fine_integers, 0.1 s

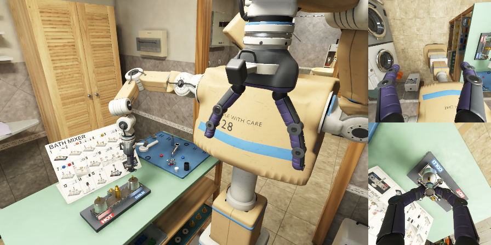R 206 -474 168, 0 0 -100, 70 71 0, 14, tips 0 -16 144, 0 15 145. L 386 120 595, 1 0 -100, 0 -100 0, 126, tips 0 75 146, 0 -74 147. Base. Camera 677 215 759, -72 -57 -40, -62 78 1
20581,-47412,16847,-11942,-29046,-16,1441,0,-1594,14450,0,1507,14516,38615,12012,59504,31407,-26,222,12610,0,7455,14602,0,-7407,14654,0,0,0

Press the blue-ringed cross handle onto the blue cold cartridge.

20554,-47480,16187,-12063,-28982,-24,28,0,816,13249,0,-2185,12221,38625,12005,59502,31405,-24,212,12610,0,7455,14602,0,-7407,14654,0,0,0
